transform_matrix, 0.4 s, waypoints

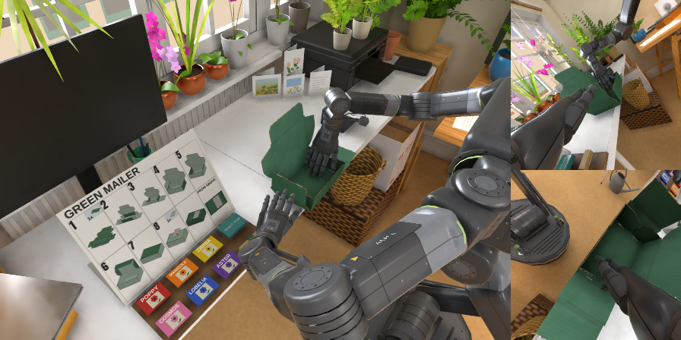R 464 -125 780, 3 -49 -87, -4 87 -49, 29, tips 56 104 74, 27 143 97, 4 153 102, -18 145 97, -40 123 85. L 391 273 806, 19 -43 -88, -35 81 -47, 30, tips 56 -104 74, 27 -144 97, 4 -154 101, -17 -142 101, -40 -123 85. Base. Camera 52 760 1609, 48 -54 -69, -76 -65 -2
right matrix: -0.999 -0.037 0.031 0.464 -0.047 0.872 -0.487 -0.125 -0.009 -0.488 -0.873 0.780; gripper: 0.029; thumb: 0.056 0.104 0.074; index: 0.027 0.143 0.097; middle: 0.004 0.153 0.102; ring: -0.018 0.145 0.097; little: -0.040 0.123 0.085
left matrix: -0.915 -0.353 0.194 0.391 -0.402 0.810 -0.426 0.273 -0.007 -0.468 -0.883 0.806; gripper: 0.030; thumb: 0.056 -0.104 0.074; index: 0.027 -0.144 0.097; middle: 0.004 -0.154 0.101; ring: -0.017 -0.142 0.101; little: -0.040 -0.123 0.085
base: 0.000 0.000 0.000

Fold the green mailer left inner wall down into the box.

right matrix: -0.999 -0.039 0.022 0.463 -0.044 0.846 -0.532 -0.129 0.002 -0.532 -0.847 0.773; gripper: 0.026; middle: 0.004 0.146 0.110; ring: -0.018 0.145 0.098
left matrix: -0.987 -0.138 0.079 0.428 -0.159 0.875 -0.458 0.273 -0.006 -0.464 -0.886 0.836; gripper: 0.029; thumb: 0.055 -0.104 0.074; index: 0.027 -0.144 0.096; ring: -0.018 -0.145 0.097
